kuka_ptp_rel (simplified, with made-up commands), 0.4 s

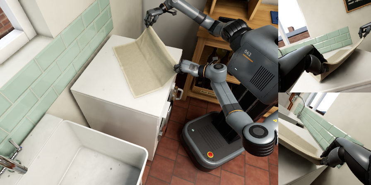R joints -35 47 65 98 97 -64 -38, 311 -713 127, 46 -2 -89, 88 -7 46, 0, tips 16 35 125, 24 50 125, 6 48 125, -14 43 56. L joints 77 26 -94 124 -7 -61 116, 353 -252 126, 17 -60 -78, -71 48 -52, 0, tips 16 -37 124, 24 -50 125, 6 -49 125, -14 -43 56. Torso joints 599. Camera 832 294 825, -24 -56 -80, -91 42 -2

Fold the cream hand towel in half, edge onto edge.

R: PTP_REL {A1 -1.56, A2 10.12, A3 -0.91, A4 -2.31, A5 -2.59, A6 -3.18, A7 8.65}
L: PTP_REL {A1 3.85, A2 4.03, A3 8.64, A4 0.31, A5 24.03, A6 7.42, A7 -2.92}
